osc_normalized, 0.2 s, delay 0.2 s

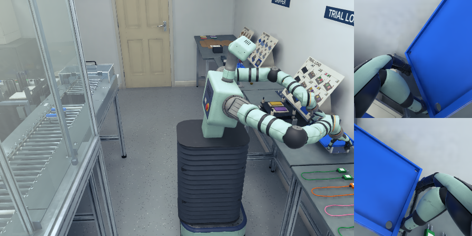R 574 -295 76, 1 24 -97, 100 -9 -2, 70, tips 8 -1 104, 15 81 105, 3 81 105. L 577 -76 83, 1 16 -99, -100 -7 -2, 70, tips 8 2 104, 15 -82 105, 3 -81 105. Base. Camera -249 -1423 877, 1 88 -47, 100 -3 -3

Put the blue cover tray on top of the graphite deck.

[-0.231, 0.009, 0.109, 0.000, 0.000, 0.000, -0.74, 0.012, -0.001, 0.000, 0.009, -0.001, -0.004, 0.000, 0.000, 0.000, -0.235, 0.014, 0.107, 0.000, 0.000, 0.000, -0.35, -0.018, -0.050, 0.008, -0.009, 0.030, 0.002, 0.000, 0.010, 0.000, 0.000, 0.000, 0.000]
